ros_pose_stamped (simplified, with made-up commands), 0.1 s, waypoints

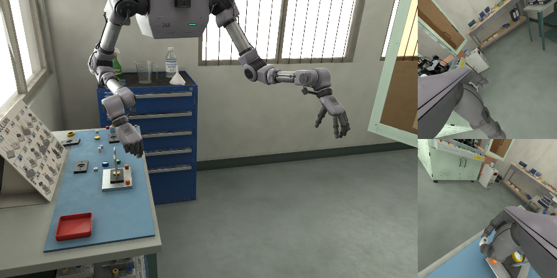R 236 -270 79, -9 13 -99, 97 22 -5, 1, tips 14 34 124, 21 56 125, 5 44 64, -12 42 57, -28 39 52. L 592 425 198, 0 0 -100, -100 0 0, 96, tips 15 12 123, 26 -105 124, 5 -106 125, -16 -106 122, -40 -102 103. Base. Camera 1429 -627 703, -79 46 -41, 49 87 3
right_pose: {position: {x: 0.2356, y: -0.2701, z: 0.0793}, orientation: {x: -0.623, y: -0.778, z: -0.026, w: 0.076}}
right_gripper: {position: 0.0014}
right_thumb: {thumb_x: 0.0139, thumb_y: 0.0337, thumb_z: 0.1238}
right_index: {index_x: 0.0212, index_y: 0.0563, index_z: 0.1253}
right_middle: {middle_x: 0.0050, middle_y: 0.0438, middle_z: 0.0638}
right_ring: {ring_x: -0.0117, ring_y: 0.0417, ring_z: 0.0567}
right_little: {little_x: -0.0275, little_y: 0.0391, little_z: 0.0518}
left_pose: {position: {x: 0.5920, y: 0.4254, z: 0.1982}, orientation: {x: 0.707, y: -0.707, z: 0.000, w: 0.000}}
left_gripper: {position: 0.0960}
left_thumb: {thumb_x: 0.0150, thumb_y: 0.0120, thumb_z: 0.1231}
left_index: {index_x: 0.0259, index_y: -0.1054, index_z: 0.1244}
left_middle: {middle_x: 0.0050, middle_y: -0.1062, middle_z: 0.1253}
left_ring: {ring_x: -0.0161, ring_y: -0.1063, ring_z: 0.1217}
left_little: {little_x: -0.0397, little_y: -0.1020, little_z: 0.1032}
base: {forward: 0.0000, left: 0.0000, turn_left: 0.000}

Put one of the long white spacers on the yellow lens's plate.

right_pose: {position: {x: 0.2393, y: -0.2859, z: 0.1158}, orientation: {x: -0.608, y: -0.792, z: -0.004, w: 0.063}}
right_gripper: {position: 0.0000}
right_thumb: {thumb_x: 0.0166, thumb_y: 0.0477, thumb_z: 0.1195}
right_index: {index_x: 0.0203, index_y: 0.0435, index_z: 0.1200}
right_middle: {middle_x: 0.0050, middle_y: 0.0437, middle_z: 0.0636}
right_ring: {ring_x: -0.0116, ring_y: 0.0421, ring_z: 0.0560}
right_little: {little_x: -0.0273, little_y: 0.0391, little_z: 0.0517}
left_pose: {position: {x: 0.5924, y: 0.4251, z: 0.1983}, orientation: {x: 0.707, y: -0.707, z: 0.000, w: 0.000}}
base: {forward: 0.0008, left: 0.0006, turn_left: 0.001}
